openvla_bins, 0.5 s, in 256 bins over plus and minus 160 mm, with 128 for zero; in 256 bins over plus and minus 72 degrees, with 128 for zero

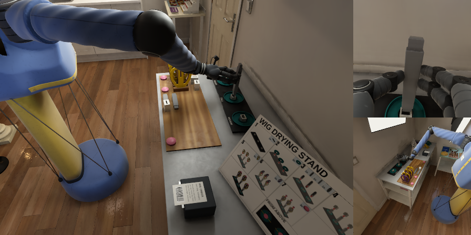R 327 -232 1093, 97 15 19, 5 64 -77, 24, tips 0 -25 176, 15 23 176, -15 21 179. Base. Camera 1556, -2 -74 -68

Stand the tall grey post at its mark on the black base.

126 134 136 128 128 127 16 128 128 128 128 128 128 128 128 128 128 128 128
